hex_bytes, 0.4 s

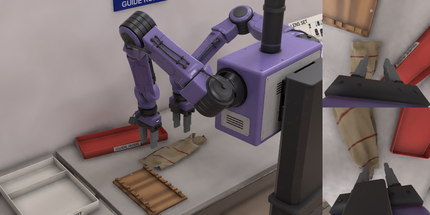R 63 942 1639, 1 100 0, -68 1 74, 45. L -65 941 1527, 0 100 1, -70 0 71, 45. Base. Camera 1815, -1 46 89, 100 2 0

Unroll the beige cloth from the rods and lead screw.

80980B8038067FA7F987C80080080080080080086C800800800
